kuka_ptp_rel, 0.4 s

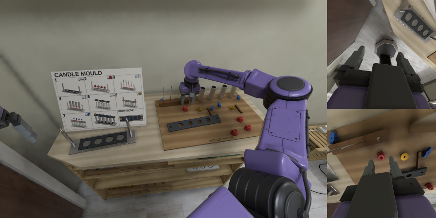R joints 131 68 40 86 -54 -89 66, 534 -488 929, 11 -6 -99, -47 -89 1, 44. L joints 158 14 23 90 5 -90 49, 512 185 1106, 0 0 -100, 0 -100 0, 94. Torso joints 705. Base. Head -34 43. Camera 119 -47 1426, 60 -41 -69, -56 -83 0

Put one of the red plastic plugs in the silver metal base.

R: PTP_REL {A1 -0.05, A2 0.11, A3 -0.27, A4 -0.04, A5 -0.06, A6 0.67, A7 0.10}
L: PTP_REL {A1 -0.09, A2 -0.08, A3 0.03, A4 -0.12, A5 0.04, A6 -0.04, A7 0.03}
